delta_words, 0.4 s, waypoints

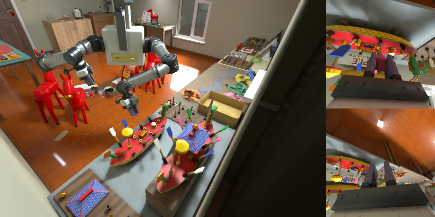R -419 473 839, 23 96 14, -20 -10 97, 20. L -152 628 749, 38 88 -28, 59 0 81, 23. Base. Camera 1552, 3 62 79, 100 -4 0

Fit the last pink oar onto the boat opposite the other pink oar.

R right 0 L right 3 down 8 near 2 close 23 B500500500
